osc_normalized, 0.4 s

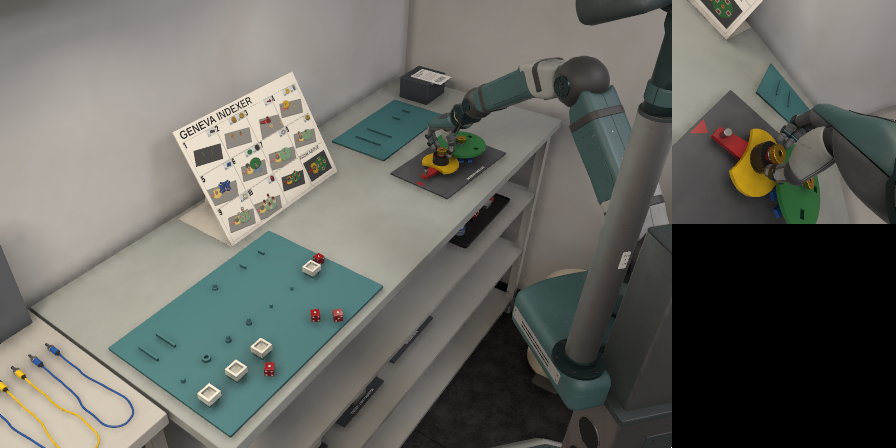R 732 125 75, 15 -17 -97, 91 42 7, 36, tips 15 21 125, 24 72 125, 6 72 125. Base. Camera -690 740 960, 78 -17 -60, -22 -98 -1

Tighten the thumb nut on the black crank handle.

[-0.003, -0.001, 0.000, -0.038, -0.012, 0.048, 0.73, 0.000, 0.085, 0.000, 0.000, -0.074, 0.004, 0.000, -0.077, 0.004, 0.000, 0.000, 0.000]
